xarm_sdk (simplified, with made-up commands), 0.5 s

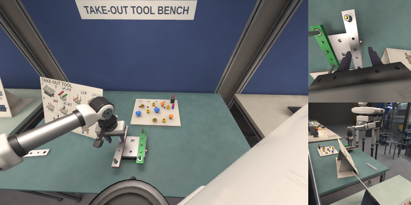R 566 -16 113, 0 0 -100, 44 90 0, 50. Base. Camera 241 -40 628, 62 -35 -70, -49 -87 0
arm.set_servo_cartesian([566.2, -15.7, 113.0, 179.8, 0.0, 154.1])
arm.set_gripper_position(388)
base.move(0.0, 0.0, 0.0)

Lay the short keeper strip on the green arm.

arm.set_servo_cartesian([621.7, 93.1, 128.0, 180.0, 0.0, 181.1])
base.move(-0.1, -0.1, 0.0)
